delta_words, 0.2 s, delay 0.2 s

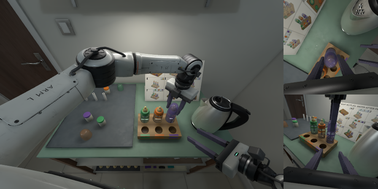R 262 467 195, -47 47 75, 85 1 53, 63. L 172 417 317, 0 100 0, 66 0 -75, 52. Base. Head 12 44. Camera 557, 0 69 72, 100 0 0

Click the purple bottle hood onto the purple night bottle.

R right 0 L up 1 tipaway 0 close 12 B500500500 E499500
